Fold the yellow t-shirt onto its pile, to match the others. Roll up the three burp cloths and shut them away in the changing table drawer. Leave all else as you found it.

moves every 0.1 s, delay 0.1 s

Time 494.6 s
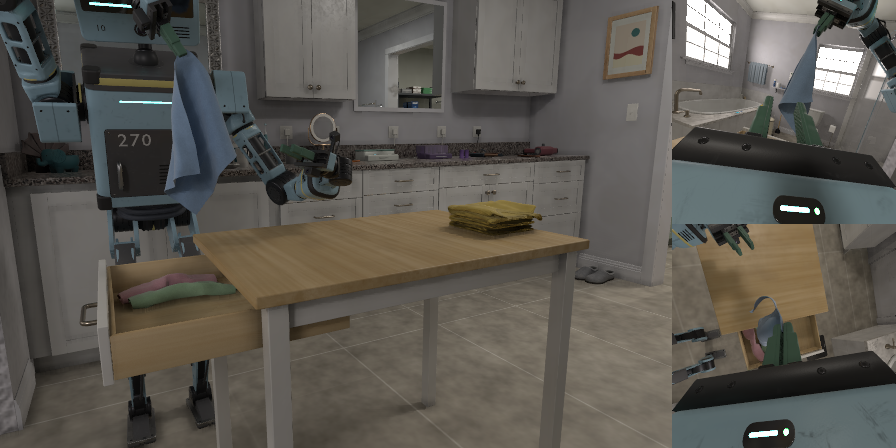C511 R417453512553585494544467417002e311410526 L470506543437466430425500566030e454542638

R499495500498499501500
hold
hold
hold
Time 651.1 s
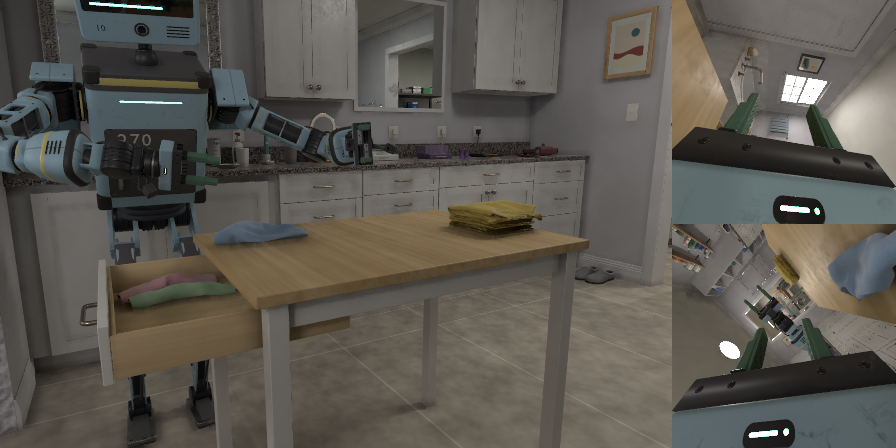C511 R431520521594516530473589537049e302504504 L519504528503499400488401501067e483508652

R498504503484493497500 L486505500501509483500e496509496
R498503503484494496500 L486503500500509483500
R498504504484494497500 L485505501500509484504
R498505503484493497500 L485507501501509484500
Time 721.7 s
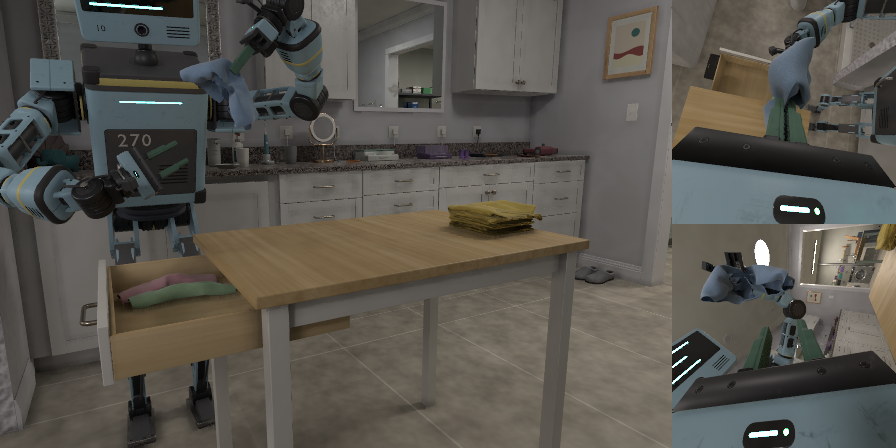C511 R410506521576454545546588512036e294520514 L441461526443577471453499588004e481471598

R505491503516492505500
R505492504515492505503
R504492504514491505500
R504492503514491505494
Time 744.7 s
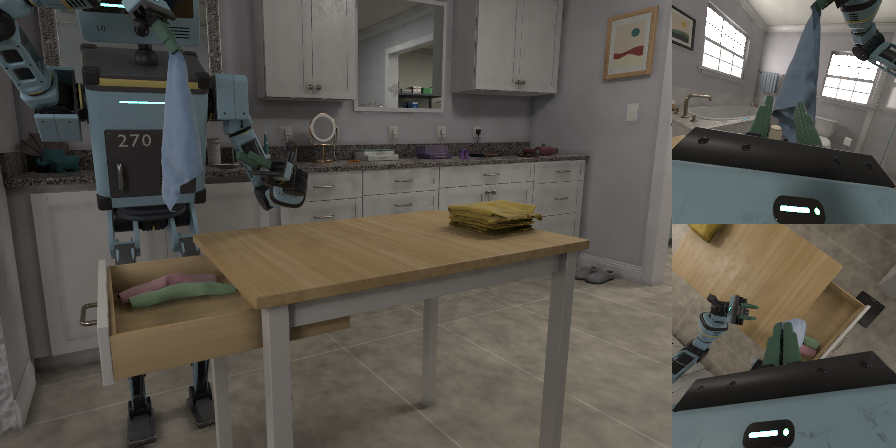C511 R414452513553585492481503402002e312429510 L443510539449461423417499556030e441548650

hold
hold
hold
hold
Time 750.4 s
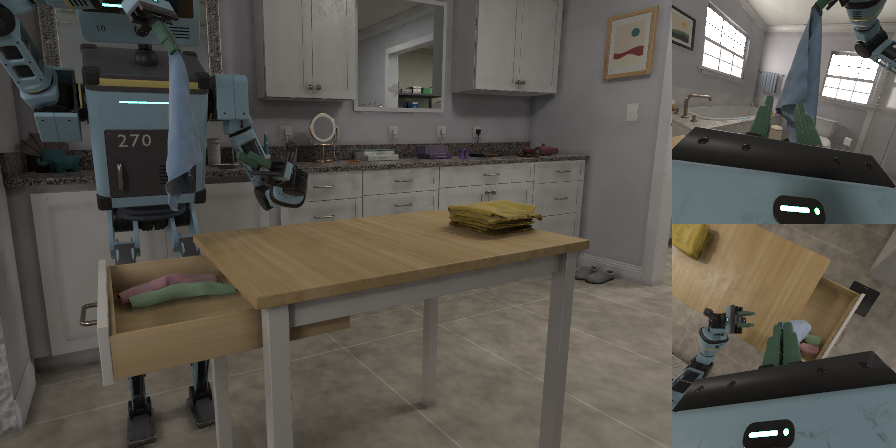C511 R413452513551584482462504408002e311426512 L443510539449461423417499556030e441548650

R498499500500511501500
R498500500500513501500
R498500500500515500500
R497500500500516500500
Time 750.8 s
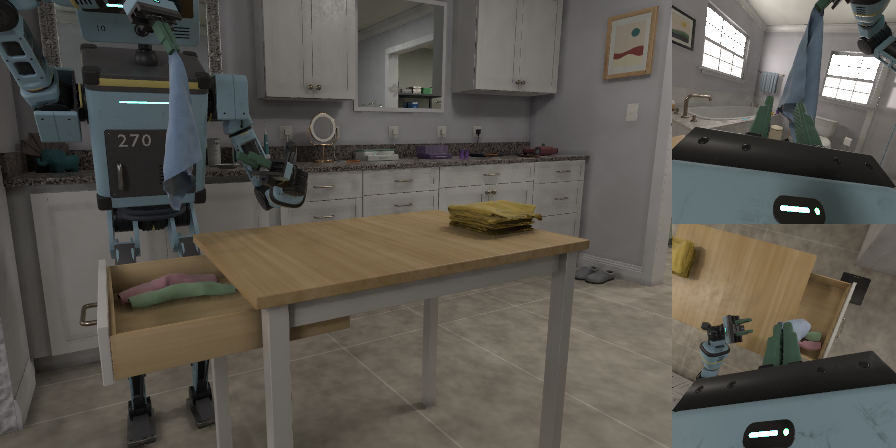C511 R412452513546585473444504417002e313422515 L443510539449461423417499556030e441548650

R497500500499516500500e507498503
R497500500499516500500e509499502
R497501499500517500500e509499503 L499501499
R497500499500517500500e510500503 L498502499
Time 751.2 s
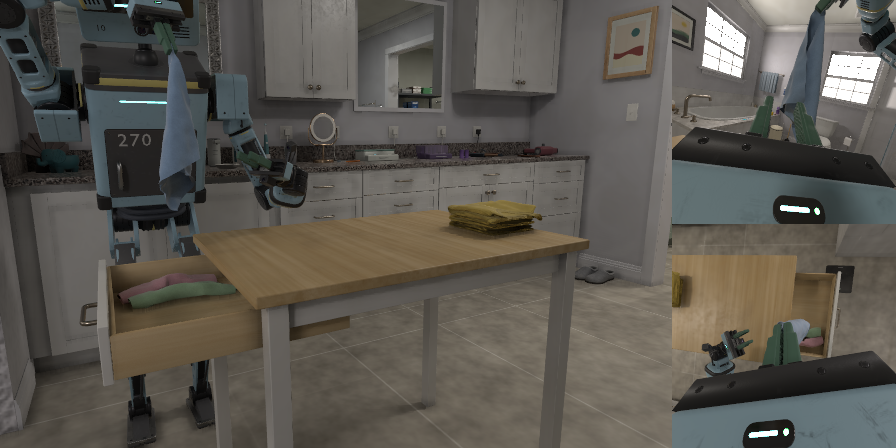C511 R410452513538584462425503433002e316421517 L442510539449461423417499556030e441548650

R496500500500516500500e510499504 L498502499500499500500
R497499500500516500500 L497501498
R497500499500516500500 L495502498500499500500
R497500499500515500500 L495502498
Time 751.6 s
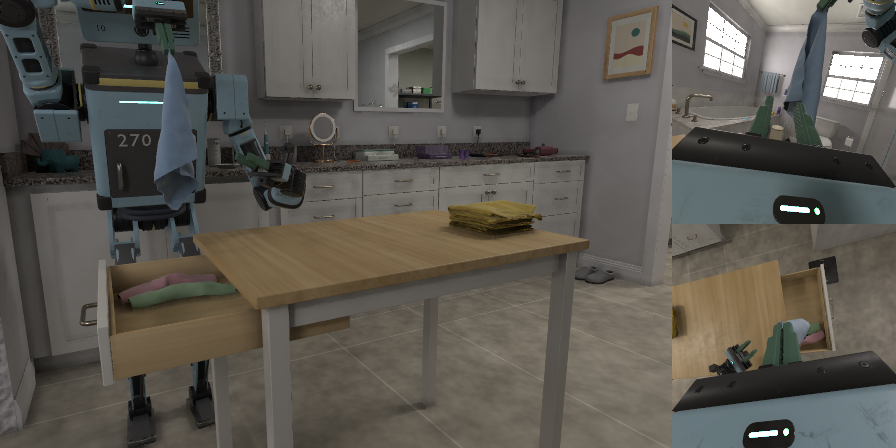C511 R409452513528584454411504454002e320419519 L441511538450461423416499554030e439549650

R497500499500515500500 L494503498500499500500
R498499499500516500500 L494503497500498500500
R498500500500516500500 L493503497499498501500
R497501500500517500500 L493502497499498501500
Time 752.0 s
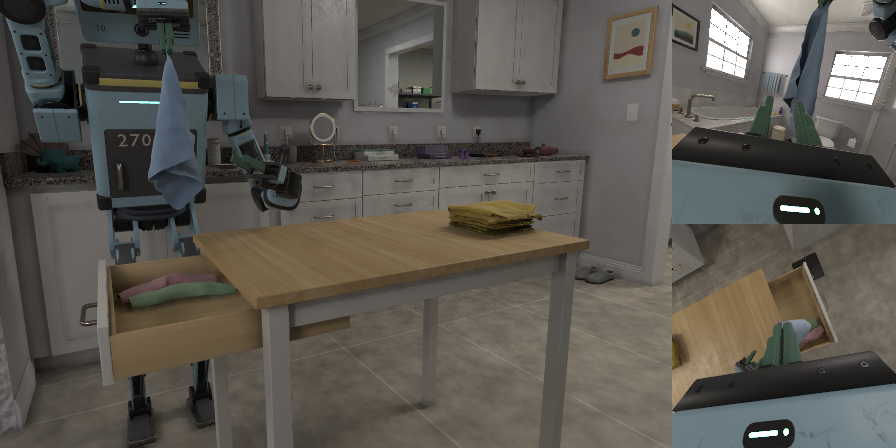C511 R408452513516584449403504476002e325417523 L438512537452460422415499552030e436550650

R497500500500517500500 L493503496500498500500
R497499500500517500500 L493503496500498500500
R497500499500517500500 L492504496500498500500
R497500500500516500500 L492504496500498500500
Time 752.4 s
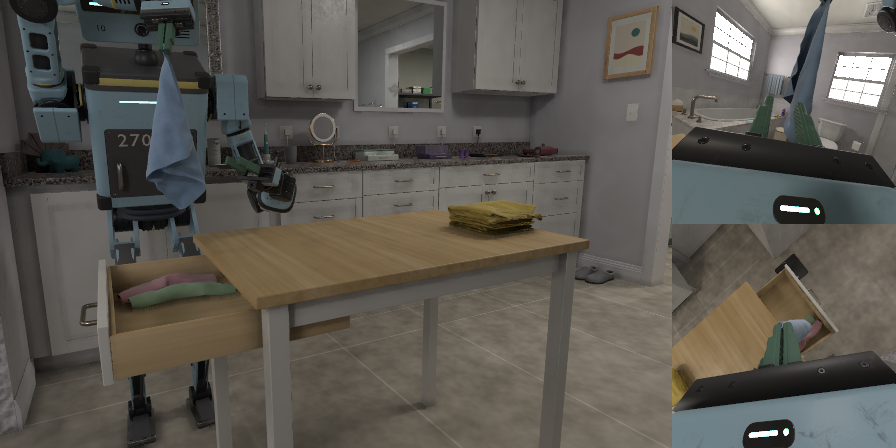C511 R407452513503585447400504502002e330416527 L435513535455459421413499550030e433551650

R497500500500515500500 L492504496500498500504
R498500500500513500500 L492504496499498500500
R498500500500512501500 L492504496499498500497
R498500500500510500500 L492504496500498500500
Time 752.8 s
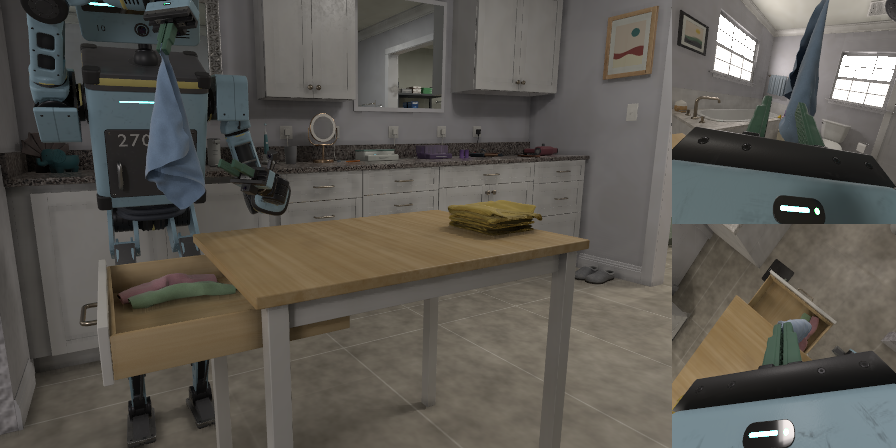C511 R405452513491585447403504522002e335416530 L432515533457459420412500547033e429552649

R499501501500509500500 L492504496500498500500
R498500500500507500500 L492503496500498500500
R499500500500506500500 L492503497500498500500
R499500500500505500500 L493503497500498500500
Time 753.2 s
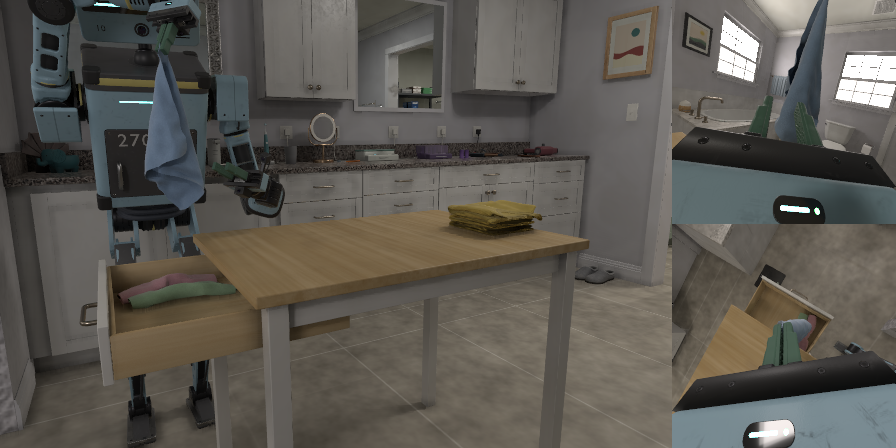C511 R405452513485585449406504533002e337416532 L428516532460459418410500544031e425553648

R499500500500504500500 L494503497500498501500
R499500500500504500500 L494503497
R500500500500504500500 L494503497499499500500
R500500500500504500500 L495503497499498500500
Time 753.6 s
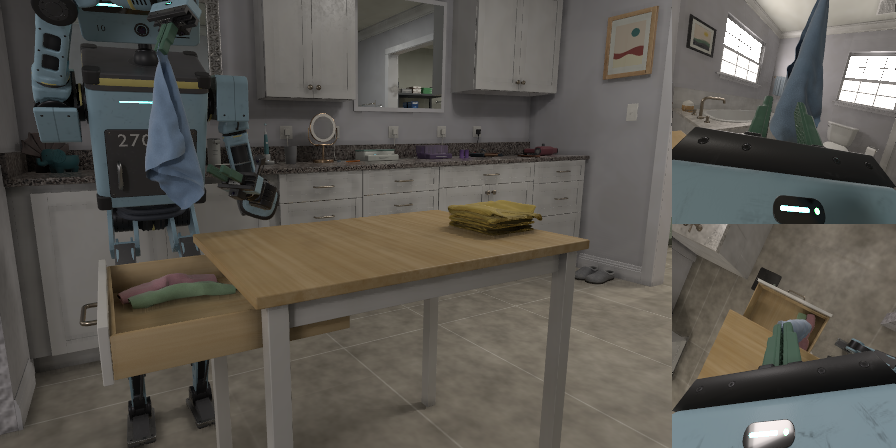C511 R405452513482585450408504539002e339417532 L425518530462458418409499542031e422553648

R499500500500503500500 L496502498
R499500500500503500500 L497502498500499500500
L497501499
R500500500500501500500
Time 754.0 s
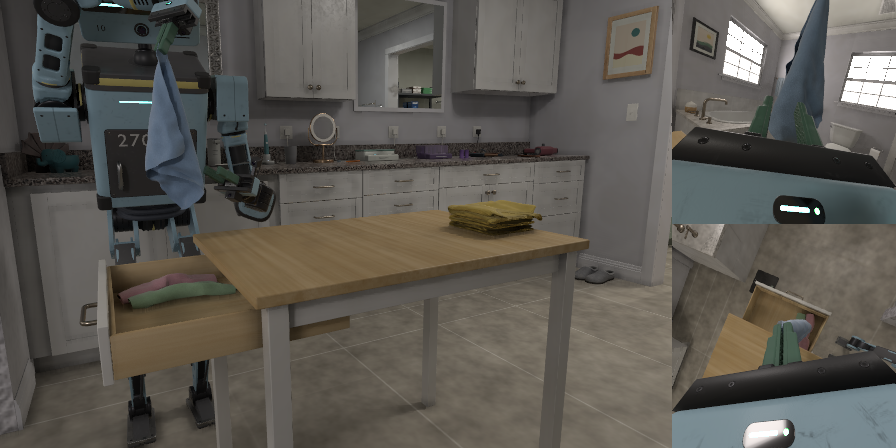C511 R404452513480585451410504543002e339417533 L424519529464457417409499541031e420554647

R500500500
hold
hold
L501499497500503500500
L502498495500507500500
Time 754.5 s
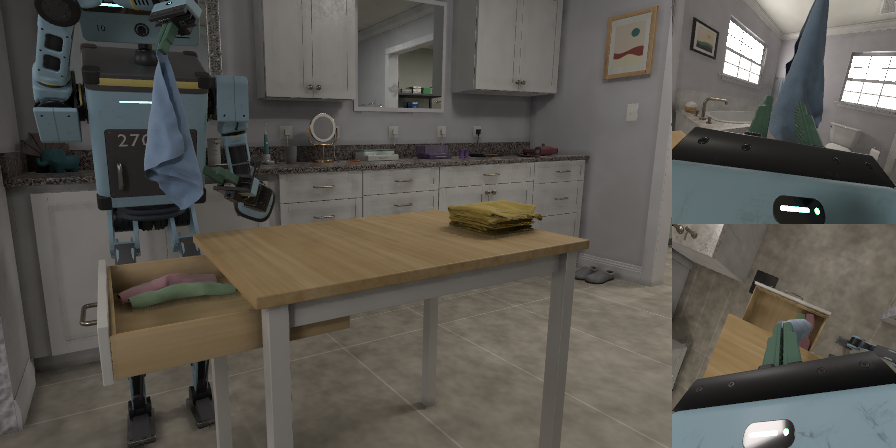C511 R404452513480585451410504543002e339417533 L424518529462457418409499542031e421554647

L504496494500509500500
L506495493500509500503
L506495492500509500500
L505495492500510500495
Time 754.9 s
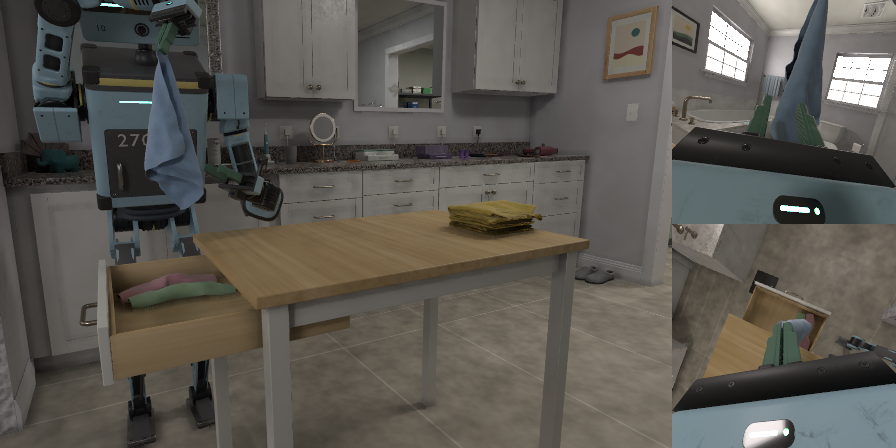C511 R404452513480585451410504543002e339417533 L426516526451457424416499554034e429552640

L505494491500510500500
L505495491500509500500
L504495492500509500500
L503494493500509500500
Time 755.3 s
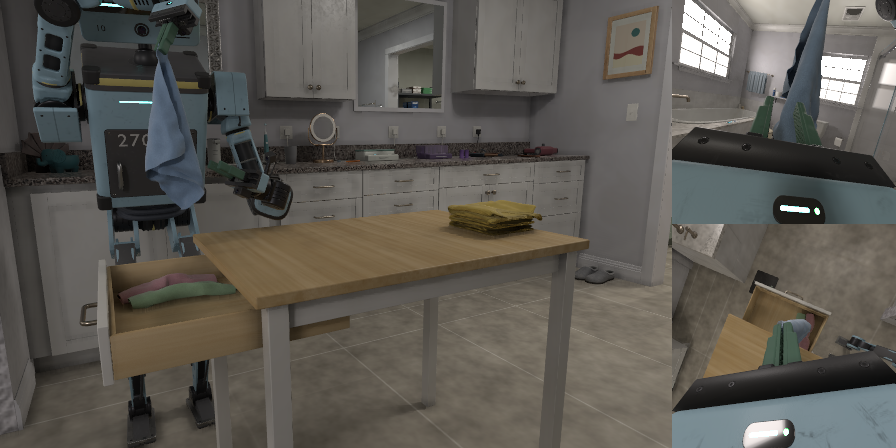C511 R404452513480585451410504543002e339417533 L428514522441457432425499566029e437550632

L502494493500509500500
L500495492500508500503
L497495491500508500500
L495495491500509500500
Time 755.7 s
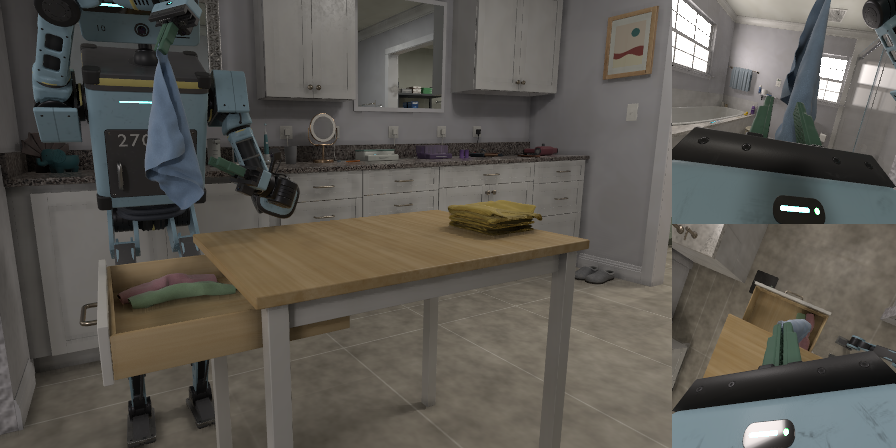C511 R404452513480585451410504543002e339417533 L428512519432457440434499575032e441546624

L494495491501508500495
L493495492501507500500
L493495492500505500500
L493495493500503500500
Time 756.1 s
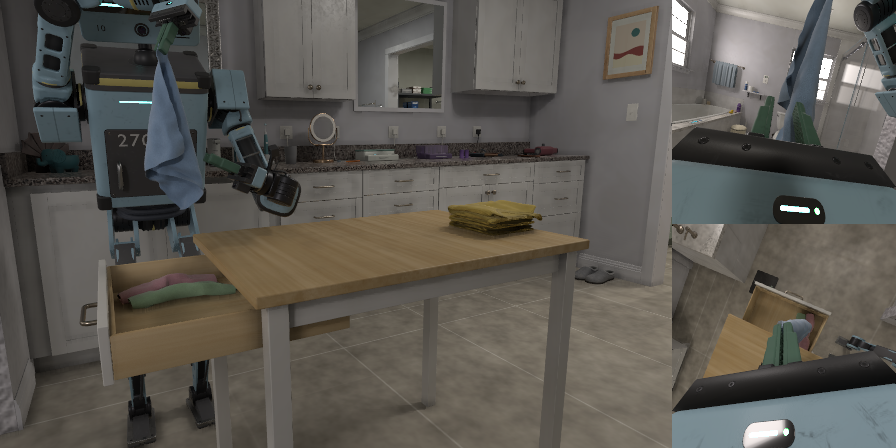C511 R404452513480585451410504543002e339417533 L425509515426457448443499582027e443544617

L493495494500502500500
L493496494
L493496495
L492495495
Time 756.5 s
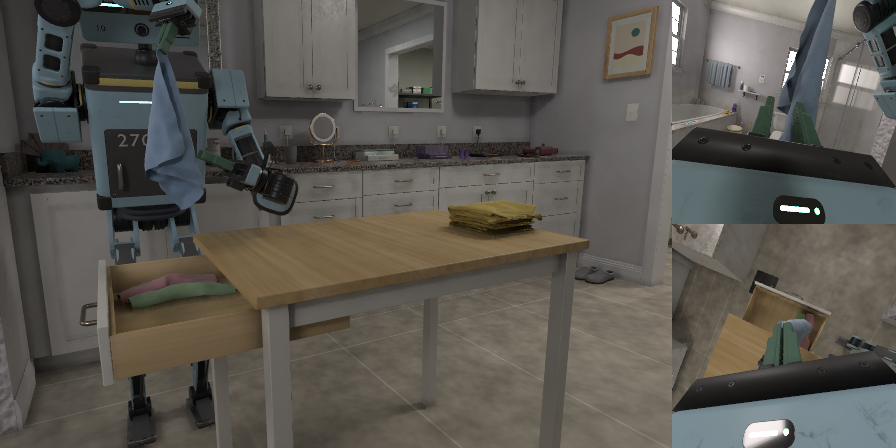C511 R404452513480585451410504543002e339417533 L422508513426457449444499583027e443543614

L493496495
L493496495
L494497496
L496498498
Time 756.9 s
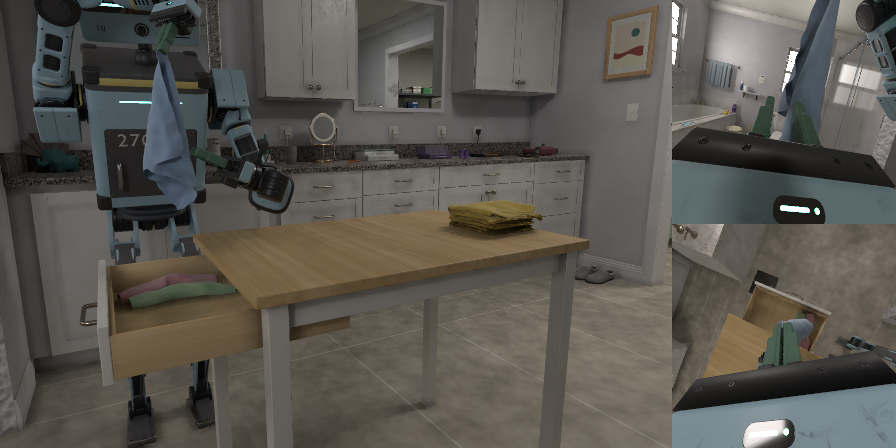C511 R404452513480585451410504543002e339417533 L419506510426457449444499583027e442543613

L498499499
hold
hold
hold
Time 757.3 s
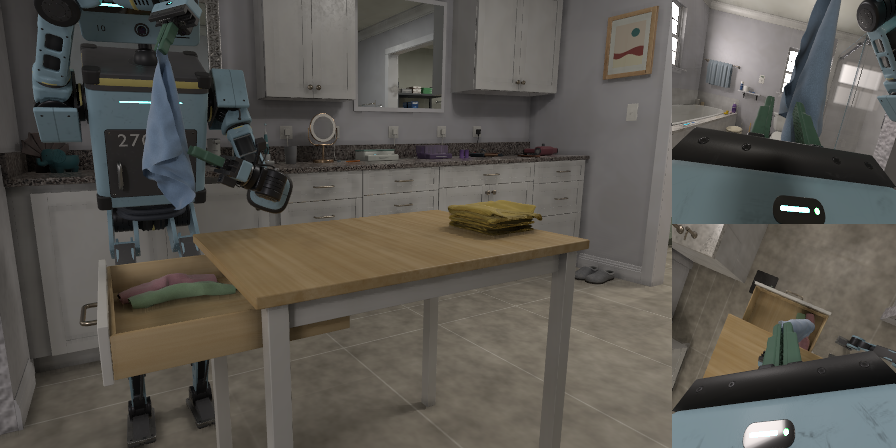C511 R404452513480585451410504543002e339417533 L419506510426457449444498583027e442543612

hold
hold
hold
hold
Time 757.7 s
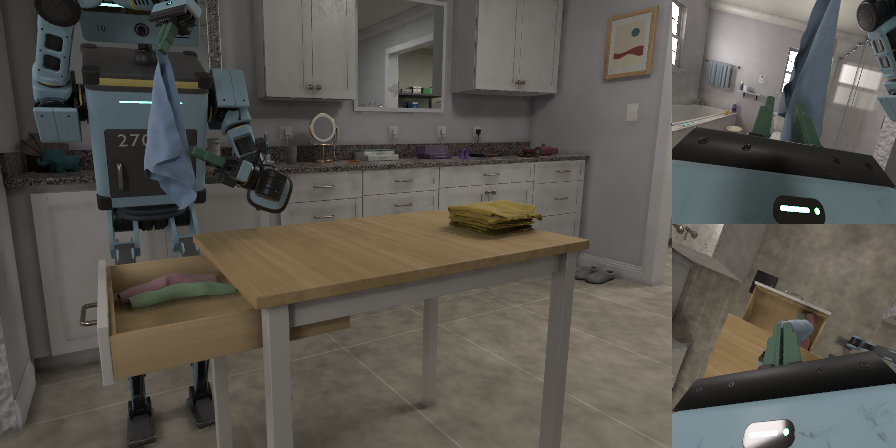C511 R404452513480585451410504543002e339417533 L419506510426457449444499583027e442543612

hold
hold
hold
hold
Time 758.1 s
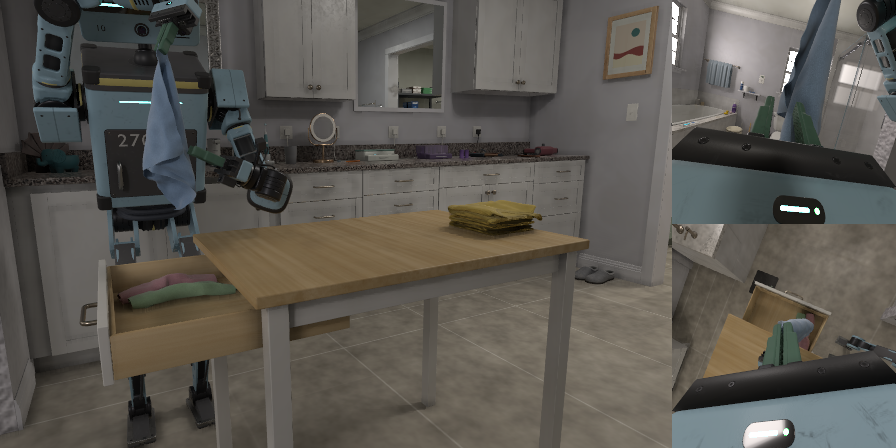C511 R404452513480585451410504543002e339417533 L419506510426457449444499583027e442543612

hold
L504501502
L507502503
L510503504
L510503504
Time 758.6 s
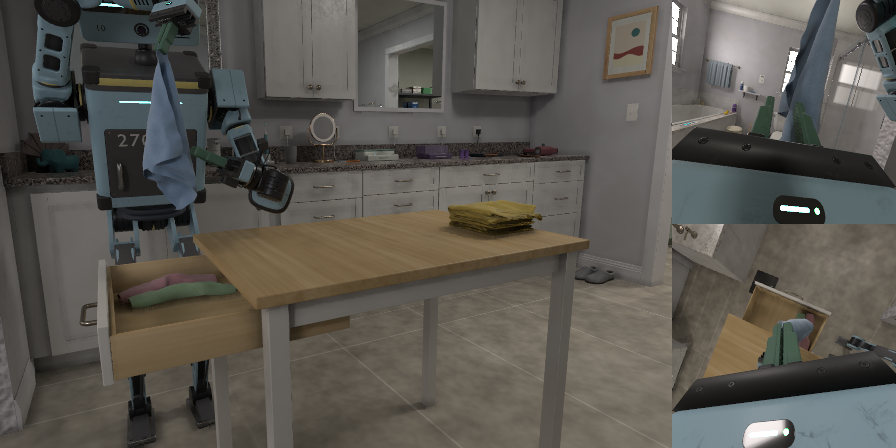C511 R404452513480585451410504543002e339417533 L421506511426457449444499583027e443543613

L508503503
L506503502
L505501499
L503500496
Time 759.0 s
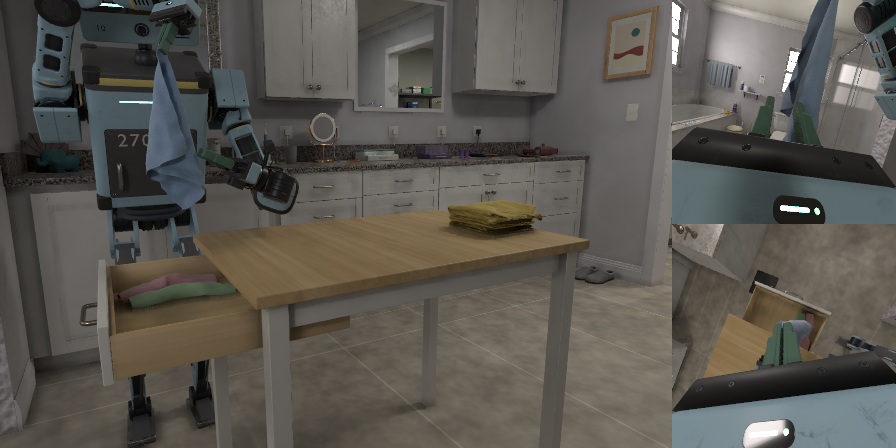C511 R404452513480585451410504543002e339417533 L424507512426457449444498583027e444542614

L501498494
L501498494
L501498494
L500498495
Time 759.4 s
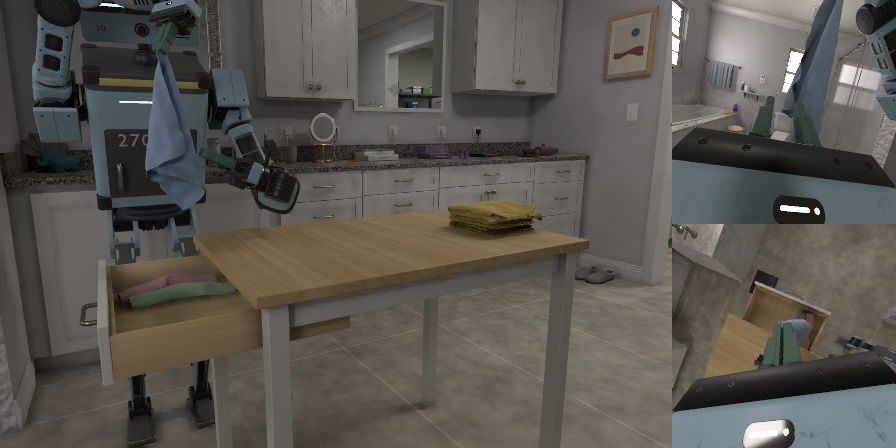C511 R404452513480585451410504543002e339417533 L425507510426457449444499583027e444541611

L498498497
L496497498
L494496497
L493495497
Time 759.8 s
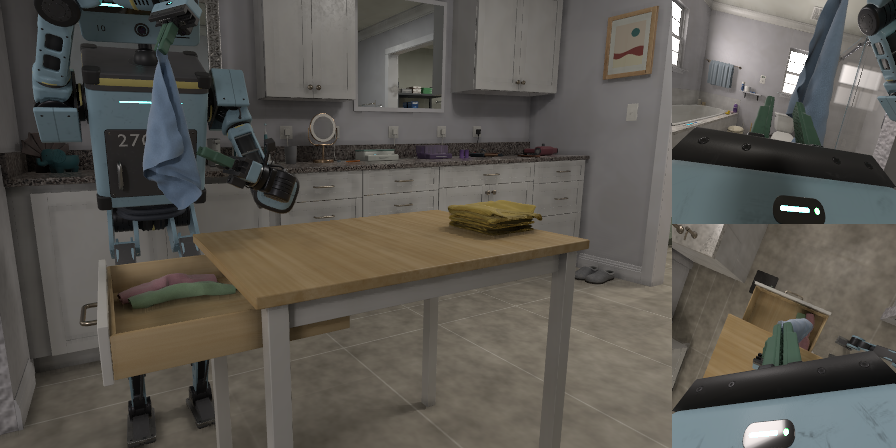C511 R404452513480585451410504543002e339417533 L424505508426457449444499583027e444541610

L493495497
L493496497
L494497497
L496497498
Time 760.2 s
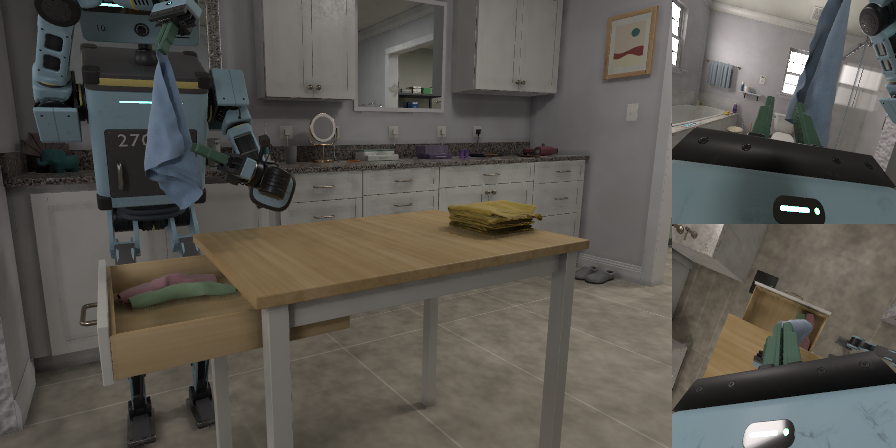C511 R404452513480585451410504543002e339417533 L421504507426457449444499583027e443541609

L497498500
L497500501
L497501502
L498500503
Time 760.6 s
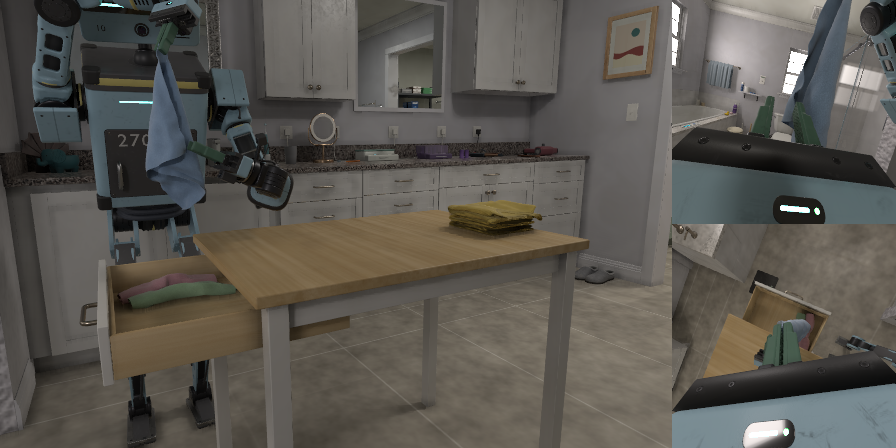C511 R404452513480585451410504543002e339417533 L419503507426457449444499583027e442541609

L498500504
L498500503
L499500502
hold
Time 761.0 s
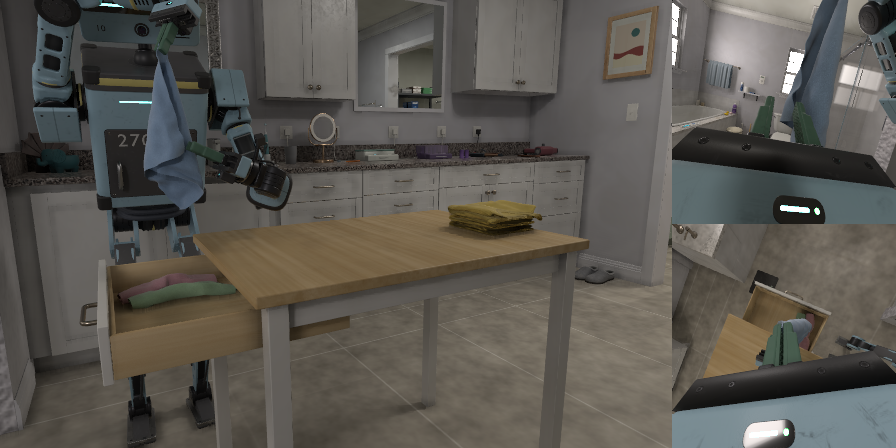C511 R404452513480585451410504543002e339417533 L418503508426457449444499583027e442542610

hold
hold
hold
hold
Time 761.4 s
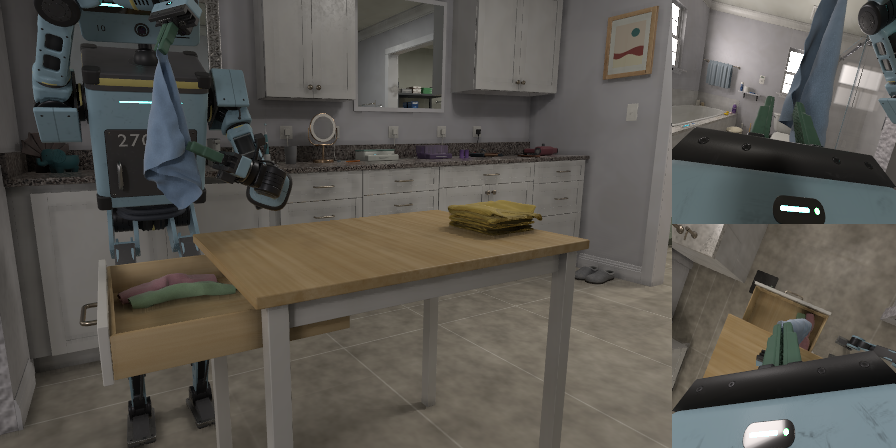C511 R404452513480585451410504543002e339417533 L419503508426457449444499583027e442542611

hold
hold
hold
hold
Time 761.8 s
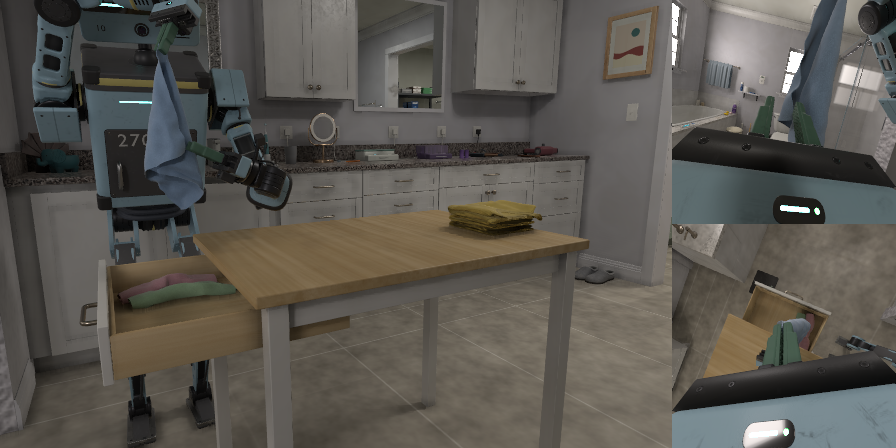C511 R404452513480585451410504543002e339417533 L419503508426457449444499583027e442542611

hold
hold
hold
hold
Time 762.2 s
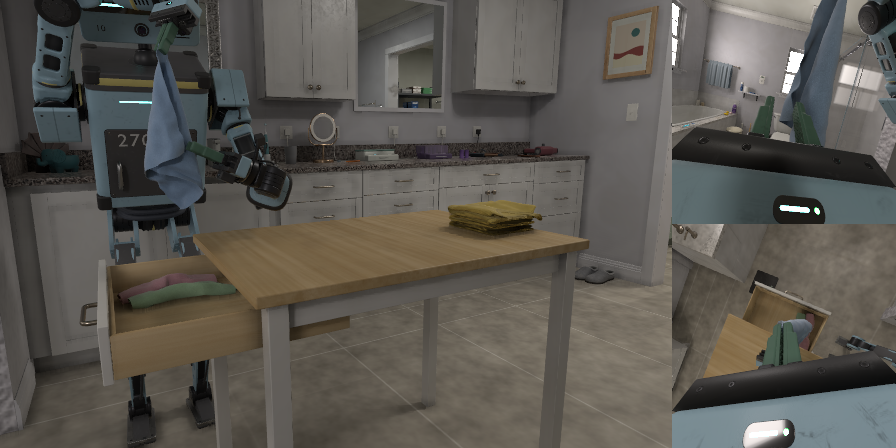C511 R404452513480585451410504543002e339417533 L419503508426457449444499583027e442542611

hold
L499500501
L498500502
L497501503
L497501502
L497500500
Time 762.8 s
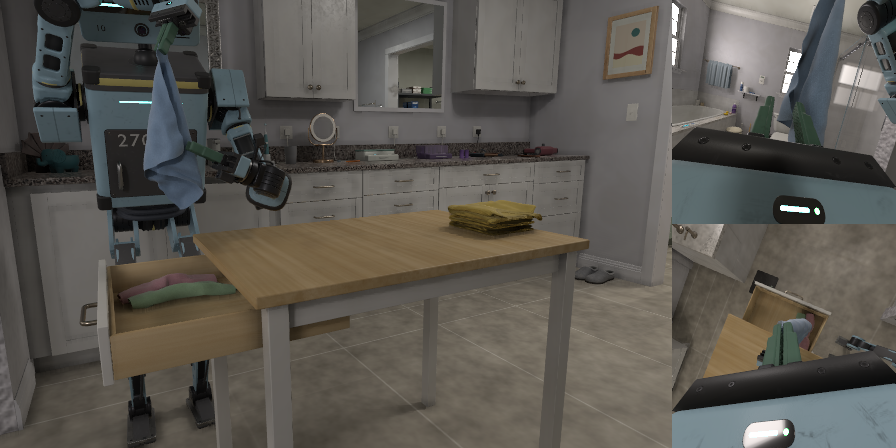C511 R404452513480585451410504543002e339417533 L418503509426457449444499583027e442542612

L496499499
L495499498
L494498497
L494498497
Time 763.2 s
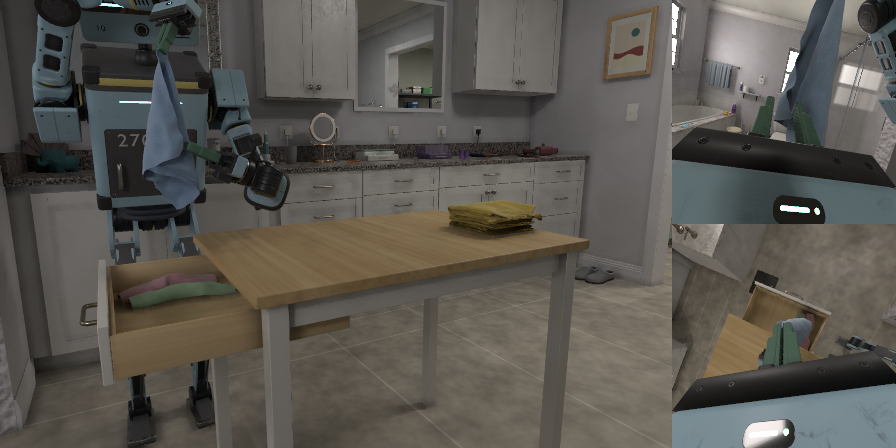C511 R404452513480585451410504543002e339417533 L416503509426457449444498583027e441542611

L494498497
L495498497
L495497497
L495497496
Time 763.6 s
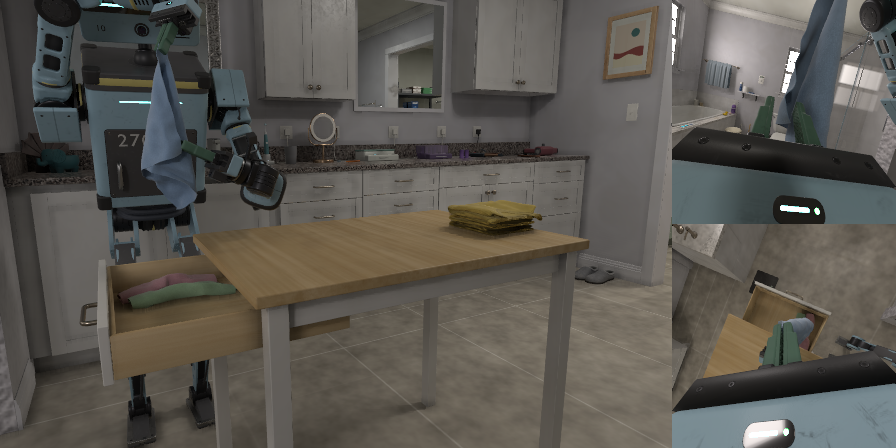C511 R404452513480585451410504543002e339417533 L413502507426457449444499583027e440542610

L495497496
L496498497
L497499498
hold
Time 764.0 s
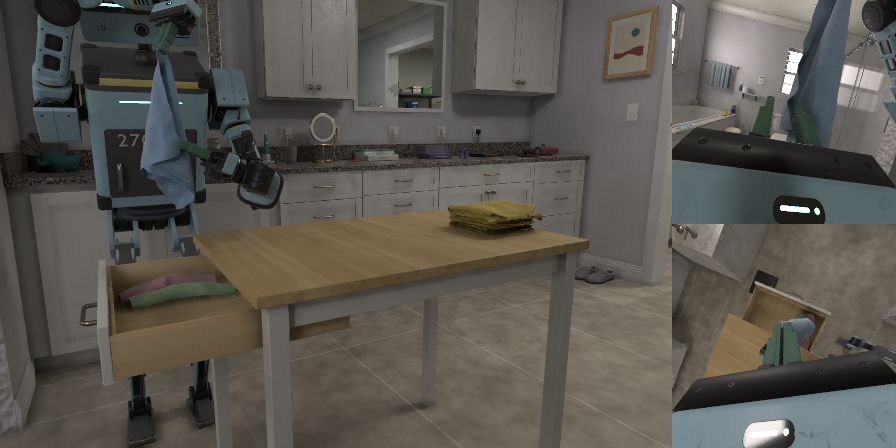C511 R404452513480585451410504543002e339417533 L411501506426457449444499583027e439542608

L500500499
hold
hold
hold
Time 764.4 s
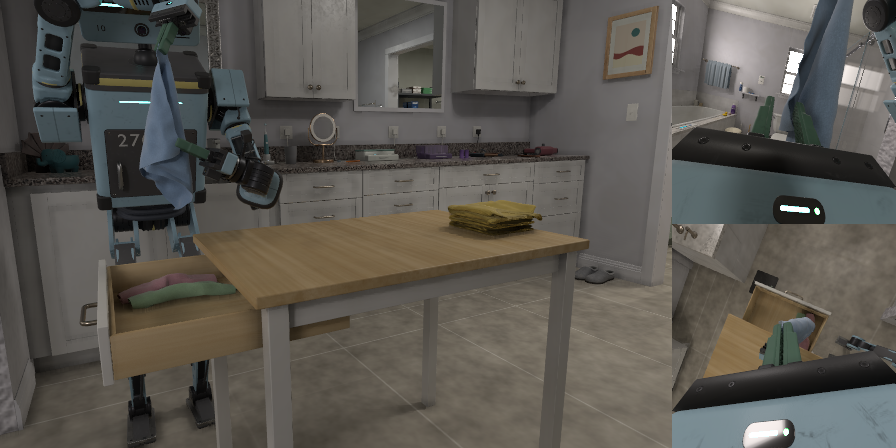C511 R404452513480585451410504543002e339417533 L411501506426457449444499583027e439542608

L499501501
hold
L498502501
L498502501500500500496
L498503501
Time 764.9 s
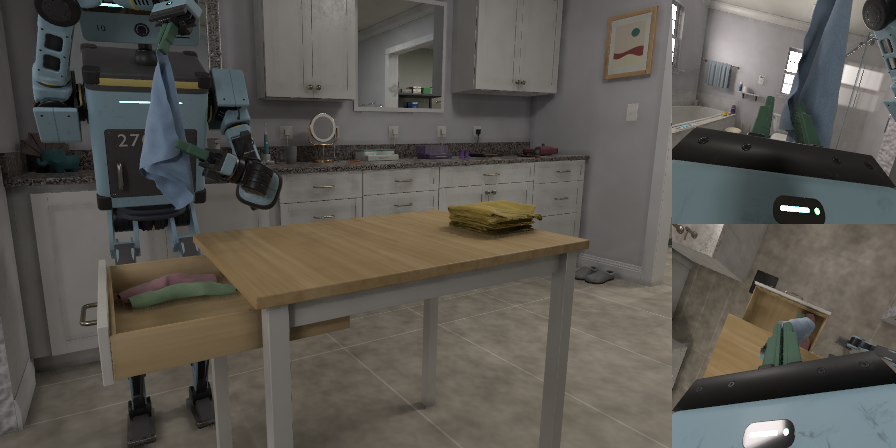C511 R404452513480585451410504543002e339417533 L410502506426457449444499583023e439542609

L499502501500500500494
L499502500
hold
L499501500500500500490
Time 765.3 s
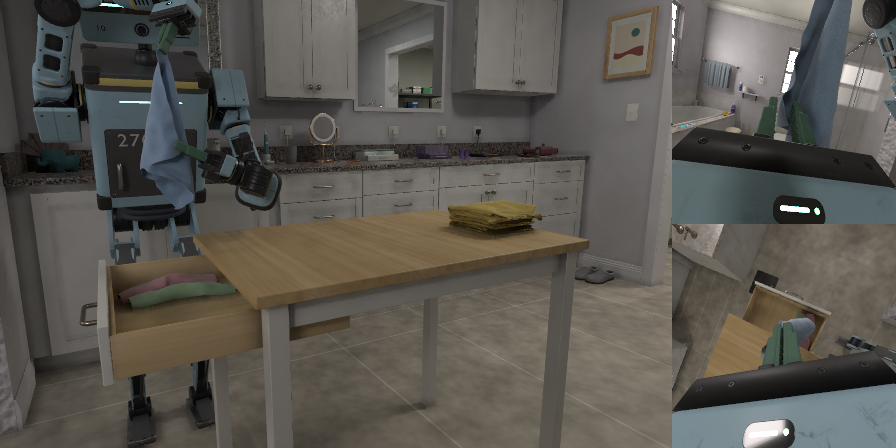C511 R404452513480585451410504543002e339417533 L410502506426457449444499583013e438542609

hold
L500500500
hold
L500500500500500500495
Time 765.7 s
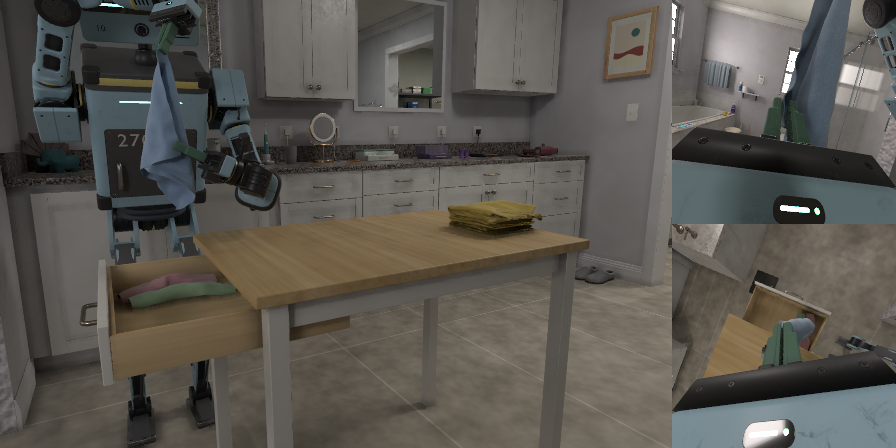C511 R404452513480585451410504543002e339417533 L410502506426457449444499583003e438543609

L500500500500500500495
hold
hold
hold
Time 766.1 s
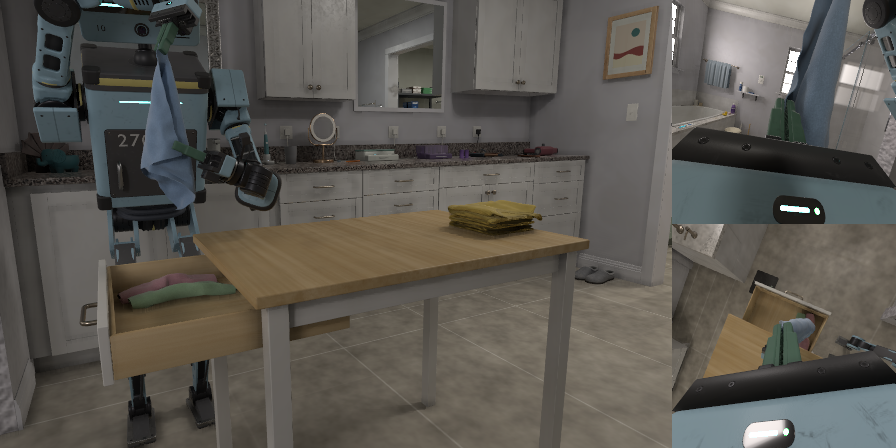C511 R404452513480585451410504543002e339417533 L410502506426457449444499583002e438543609

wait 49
R500501500500499500500 L501500501500500499500
R499501499499497500500 L502500501
R499501499499496500500 L503500501501500499500
R499500499499496500500 L503500501501500498500
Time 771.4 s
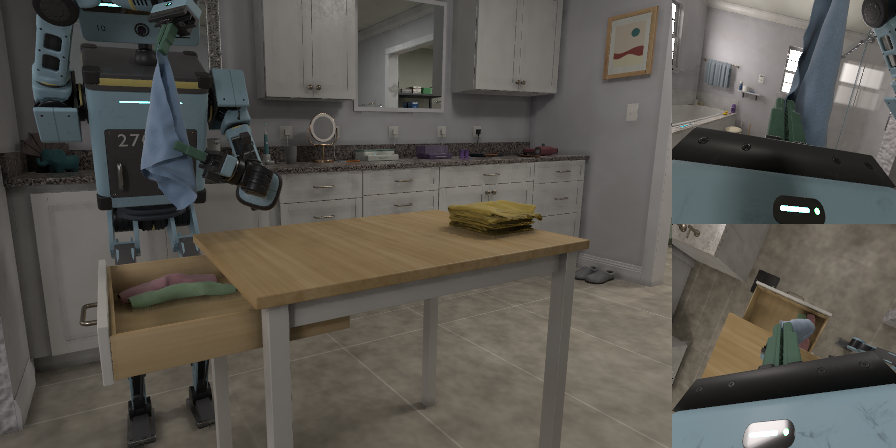C511 R404452512482584449408504540002e338417532 L411502506425458448444499583002e439542609

R499501499499495500500 L504499502501500498500
R499501499499495500500 L504499502501500498500
R498501499499494501500 L504500502501500498500
R498501499499494501500e492496499 L504500502501501498500
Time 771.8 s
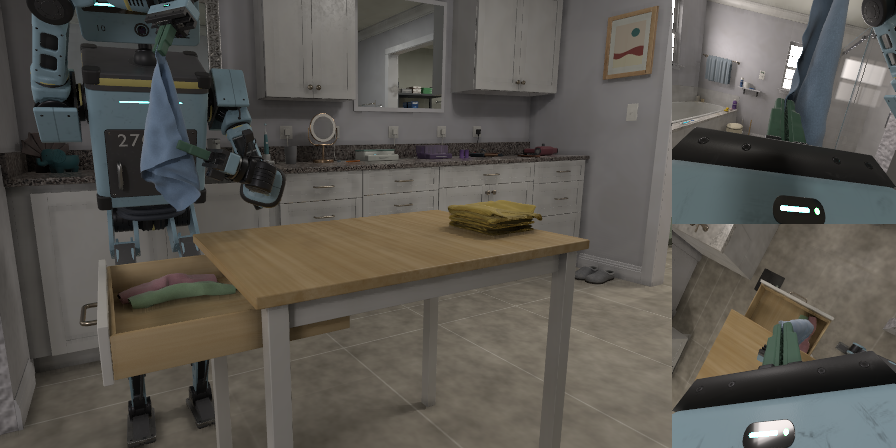C511 R404453512486583446405504532002e336416531 L412502507424461448444499583002e442542610

R499502499499493500500 L505500503502501498500
R499502499499492500500 L506499503502500497500
R499503499499491500500 L506499503502500497500
R498503499498490500500 L506499504502501496500
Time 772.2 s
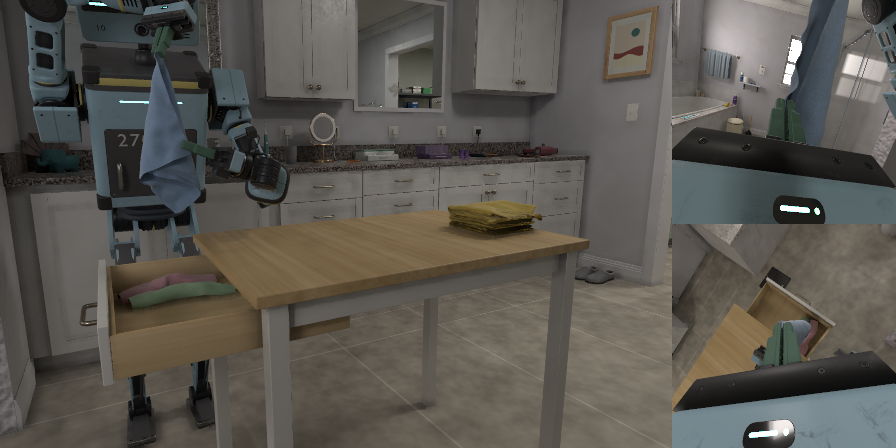C511 R403454511492582444402505521002e332415529 L415502509422466447444499583002e446540611

R498503499498489500500 L507500504502501496500
R498503498498487500500 L508500504502500496500
R498504498498486500500 L508499505503500496500
R498505498497486499500 L509498505503501495500
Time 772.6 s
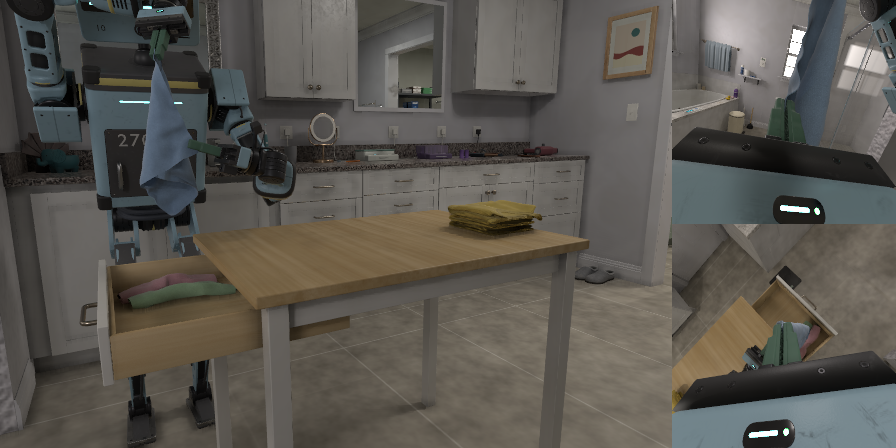C511 R402455511503580440400505502002e326415525 L418502511420473447445499583002e451538613

R498506498497485499500 L510497505503501494500
R498506498497484500500e482509485 L511498506503501494500
R498506498497483499500e482515481 L510498506504501494500
R498507497497482499500e480515482 L511497505504501494500
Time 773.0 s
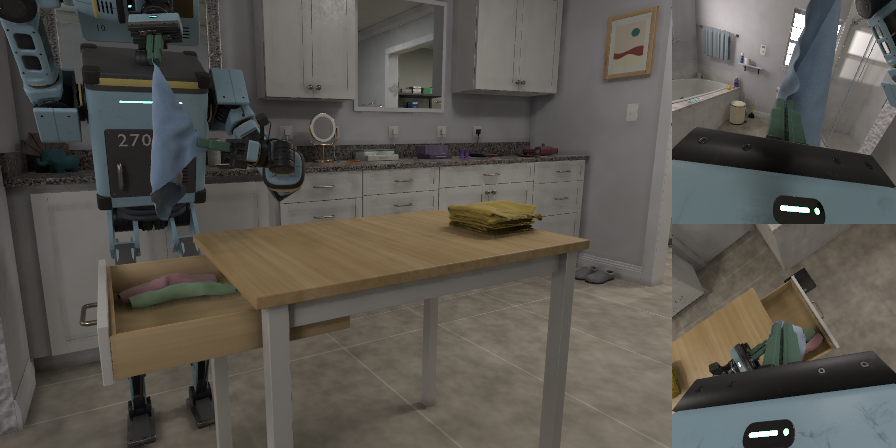C511 R401458510519577439403506477002e318419519 L423501513417483447446500584002e458534615

R498507497497482499500 L511496505503501494500
R499507498497482499500 L510496506503501494500
R499508499497482499500 L510496506504501494500
R499508499498482498500 L510497506504501494500
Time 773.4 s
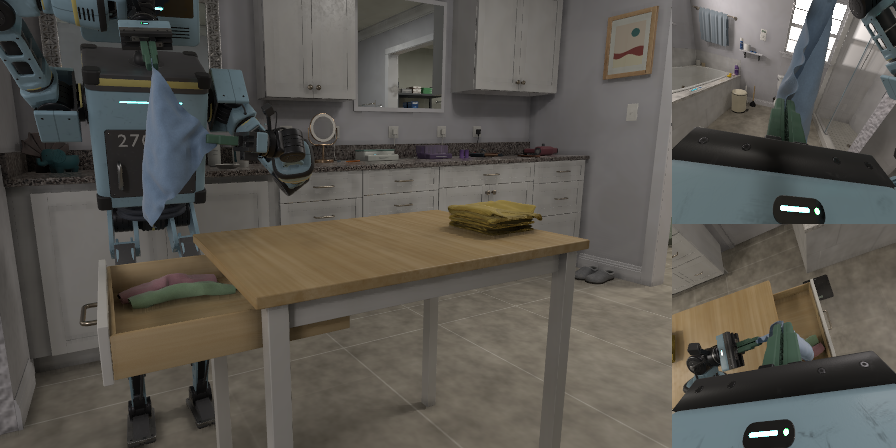C511 R401461509536574443413505452002e309424513 L427499516415494447447500585002e464529617

R499508498498482498500 L510496506504501493500
R499508498497482498500 L509496506504501493500
R499508498497482498500 L510495505503500494500
R499508498498482498500e477516492 L511496505504500494500
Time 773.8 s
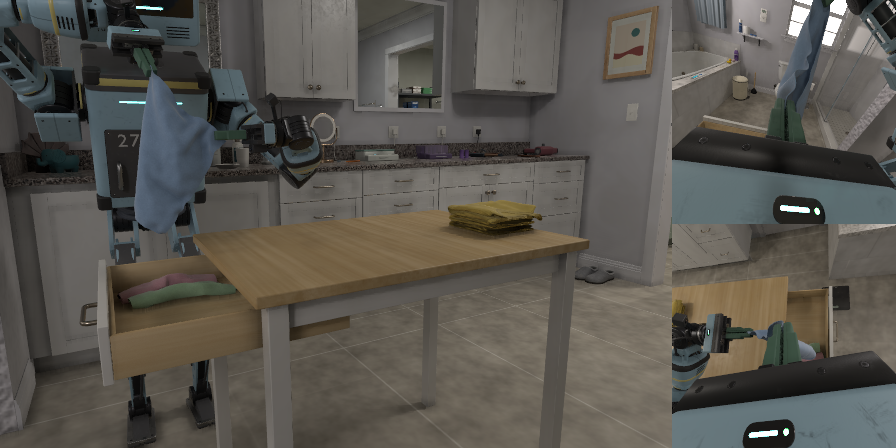C511 R400465508553570453429505429002e299432508 L431497518415505448448500585002e470524618

R500509498498481497500e477516493 L510496505504501494500
R500509499498481497500e479519492 L509495506504501494500
R500509499498482497500 L509495505503501493500
R500510498498482497500 L509496505504501493500
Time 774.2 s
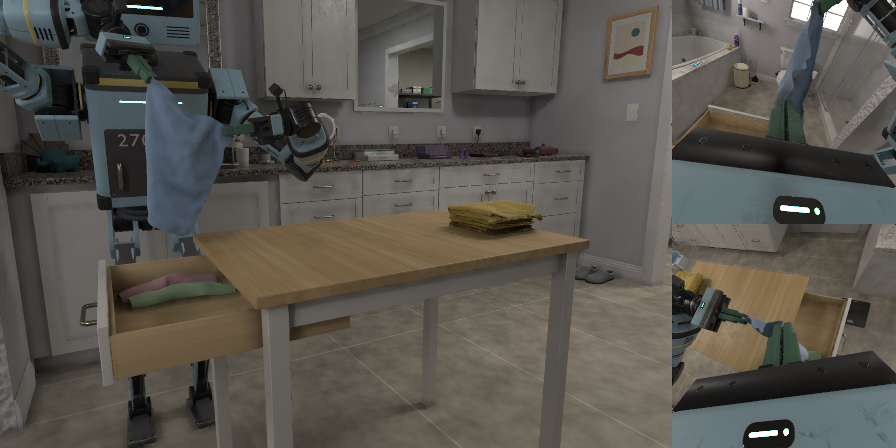C511 R400468507567567467452505412002e290439504 L436495521415516450449500586002e475517619

R500510498498482497500 L509495506504501494500
R500509499498482497500 L509494506503501494500
R501509499498482497500 L508494505504501494500
R501510499499482497500 L508494505504501493500
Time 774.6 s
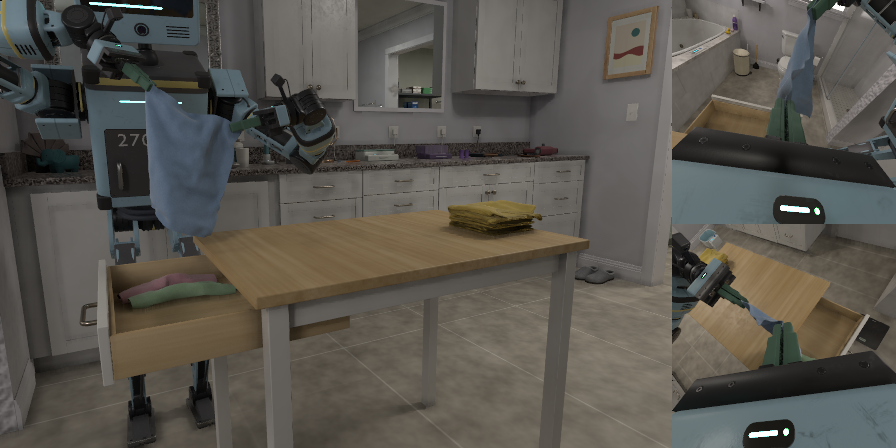C511 R401473507577562487481504402002e283449502 L440493523417529452450499587002e479512619

R501510499499482497500 L507494505504501494500
R501509499499483497500 L507494504503501494500
R502508499499484497500 L507494504503501494500
R502508499499485497500 L506495504503501495500
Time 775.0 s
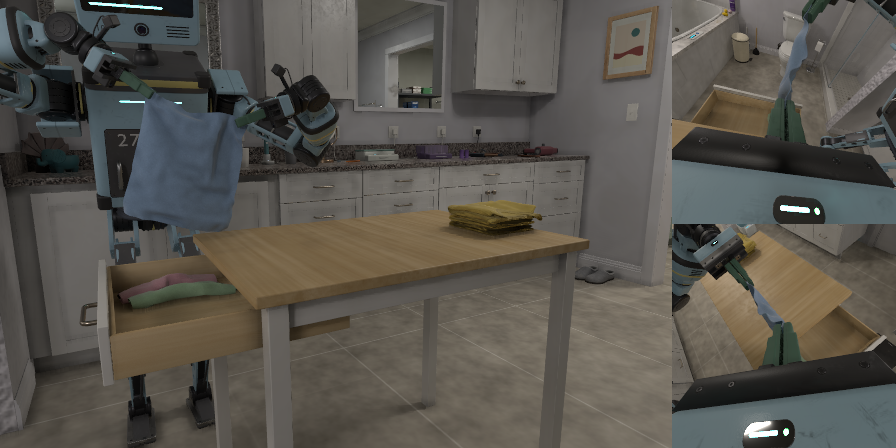C511 R401477506580559504503503400002e281457501 L442490525419537455451500587002e481506618

R502508499499486498500 L505495503503500496500
R501508500499487498500 L505495503503500496500
R502507500499488498500e504511498 L504496503502501496500
R502506500500490498500 L504496503502501496500
